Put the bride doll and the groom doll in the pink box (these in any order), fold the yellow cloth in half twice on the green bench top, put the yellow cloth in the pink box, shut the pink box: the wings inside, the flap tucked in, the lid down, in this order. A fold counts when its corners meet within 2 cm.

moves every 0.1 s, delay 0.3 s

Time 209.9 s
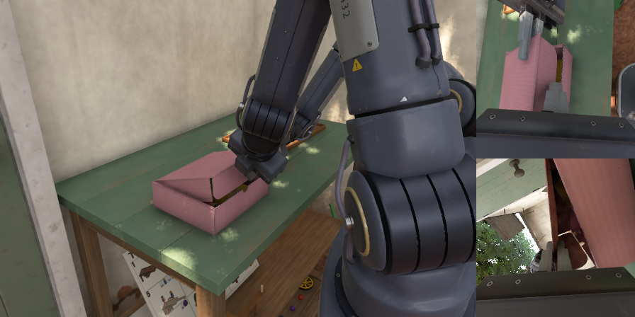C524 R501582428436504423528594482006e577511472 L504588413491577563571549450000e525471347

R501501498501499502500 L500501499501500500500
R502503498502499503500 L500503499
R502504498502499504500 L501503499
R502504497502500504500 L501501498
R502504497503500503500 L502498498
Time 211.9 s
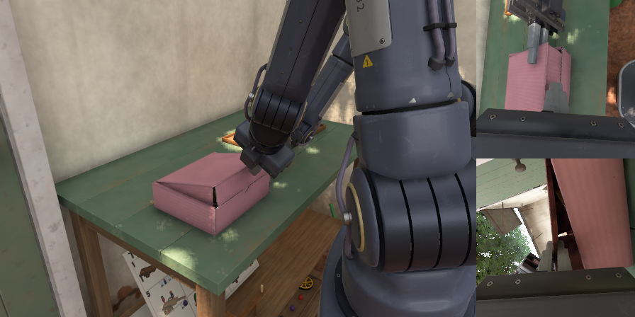C524 R502585428436503423520597488006e577514474 L506583411487578561569551449000e529468341

L468500519485494499500
L466506522484495495500
L466511523486496491500
R501499499 L467513523489496488500
L469513521492497488500e464529524
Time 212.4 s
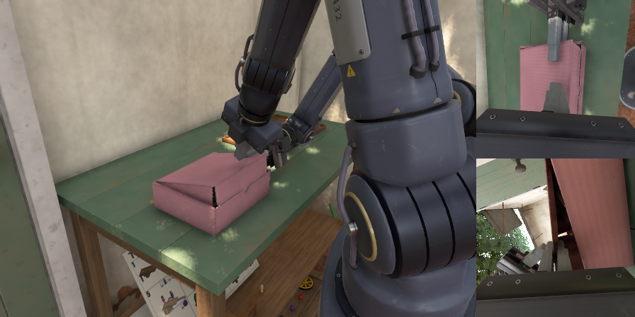C524 R502585428436504423520597488006e577514474 L496578417480587545570545444000e517470337

L473513518495498489500
L481513514497499492500
L488513509498500494500
L495509505499500497500
L497506501
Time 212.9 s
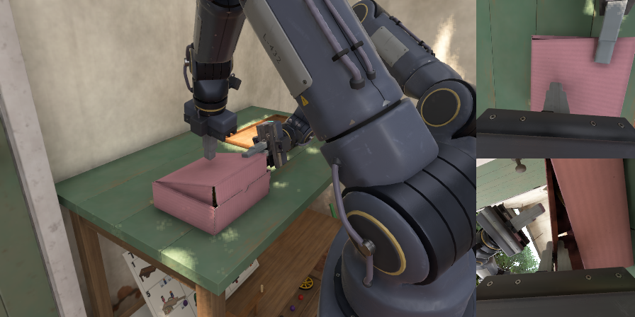C524 R502585428436503423520597488006e578514474 L479585429497596526580518442000e495486350

hold
hold
L500501499
hold
R501498498500499501516
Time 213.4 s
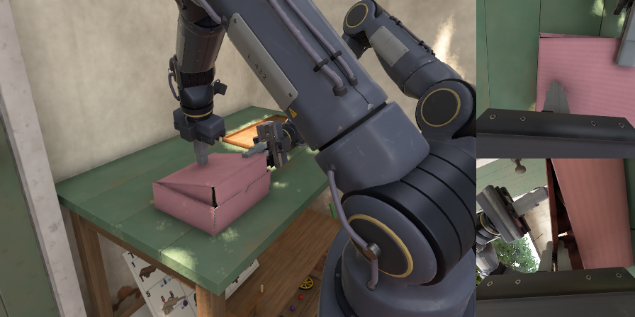C524 R502585428436504423520597488006e578514474 L476589431501597525580513442000e493490353

L500501499
L500502499
hold
R500499500
R501499501
R503499503
R505499505
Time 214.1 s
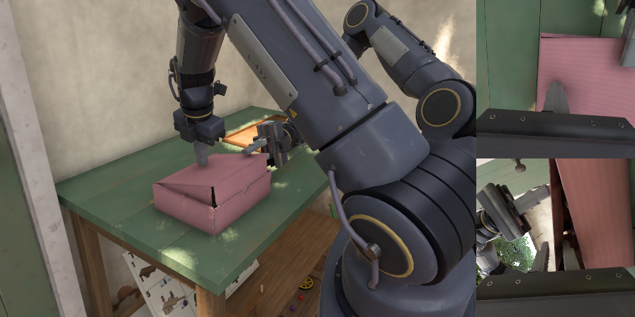C524 R502585428436503423520597488022e578514474 L476589431501597525580514442000e492490353

R506499507500501500504
R507499507
R507499507
R505499504
hold
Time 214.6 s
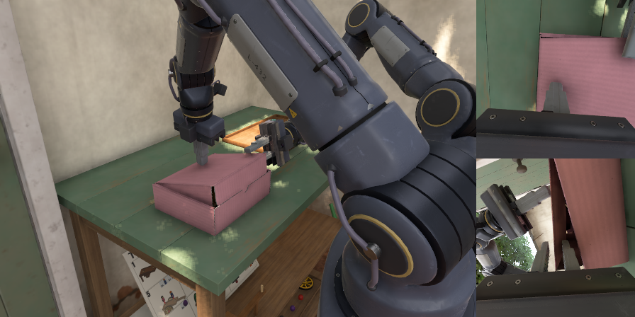C524 R504585430436503423520597488022e579514474 L476589432501597525580514442000e492490353

hold
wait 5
R499500498
hold
hold
hold
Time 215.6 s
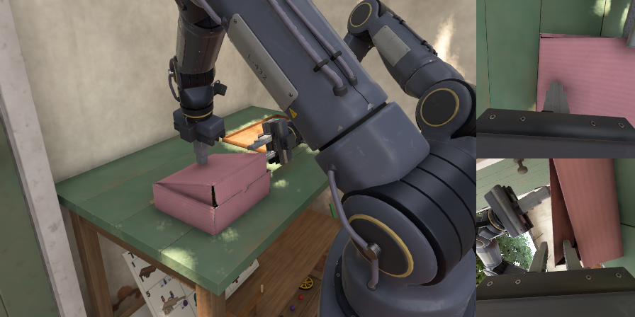C524 R506585432436503423520597488026e580513474 L476589432501597525580514442000e492490353

R502498502
R505498504
R506499506
R506499506
R507499507
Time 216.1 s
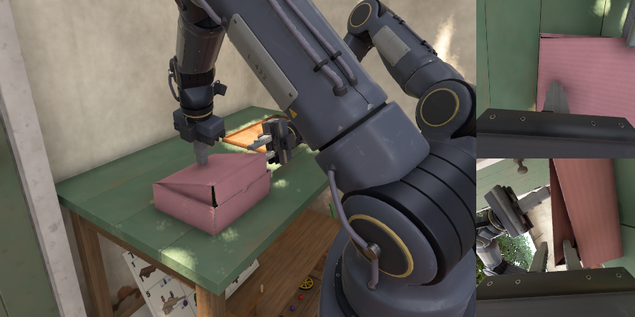C524 R506585432436503423520597488026e580513474 L476589432501597525580514442000e492490353

R509498509
R511497512
R513497515
R515496518
R515495518
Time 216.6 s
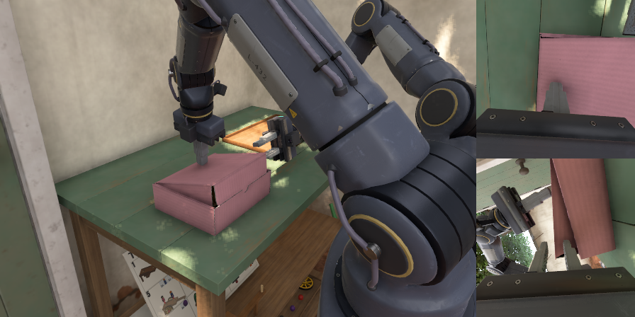C524 R510584437436503423520597487026e583513474 L476589432501597525580514442000e492490353

R513494515
R510494512
hold
R502498501
hold
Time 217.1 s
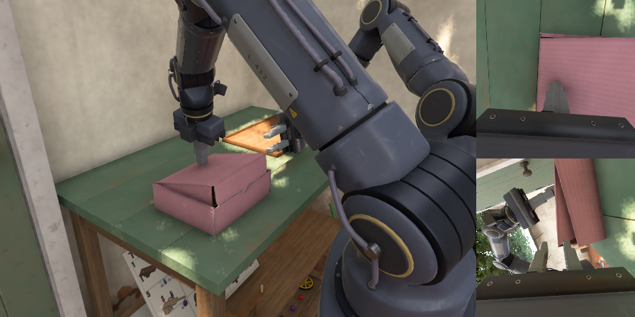C524 R517582446436503423520597488026e588511475 L476589432501597525580514442000e492490353

hold
L501502498
L501503498
L501504498
L501504498
L501504498
L501504498
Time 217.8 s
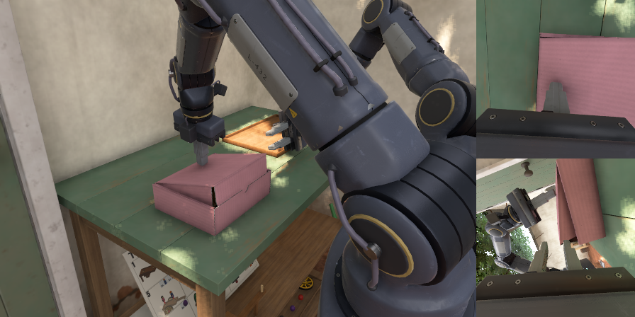C524 R518581447436503423520597488026e589510475 L476590432501597525580514442000e492490353

L501504498
L501503498
L500502498
L500501498
hold
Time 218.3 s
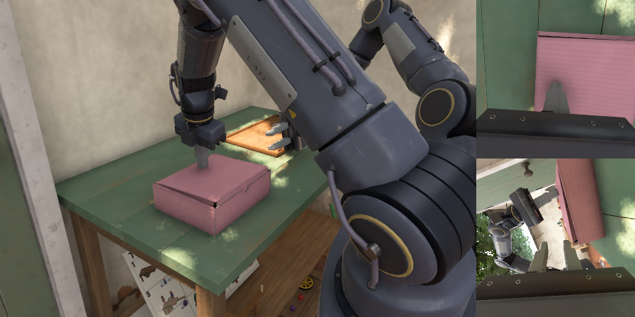C524 R517582447436503423520597487026e589510475 L477592431501597525580514442000e492490354

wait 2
L500498498
L500497498
L500496499
L501495499
L501495499
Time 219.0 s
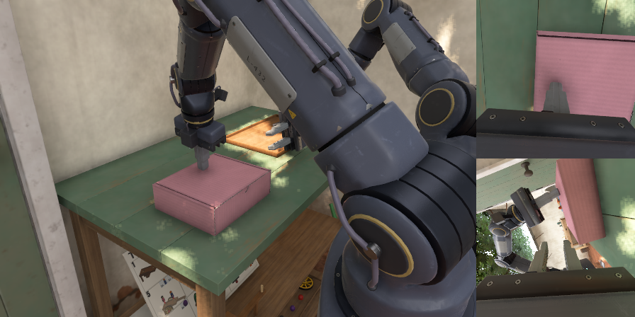C524 R518582447436503423520597487026e589510475 L477592431501597525580514442000e492491354

hold
hold
hold
R501494501500500500506 L500491499500500500514
R503488504500500500524 L501481498500500500532
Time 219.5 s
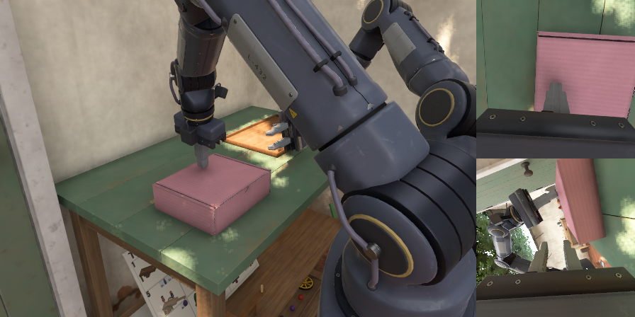C524 R517581447436503423520597488026e589510475 L477591431501597525580514442000e492490353

R506480506 L503470495
R510474508501500500540 L505465492500500500540
R513470507501500500540 L507462488500500500540
R515468506500500500540 L509462484500500500540
R516469505499500500540 L510463481500500500540
R515470505500499500540 L511464482500500500540
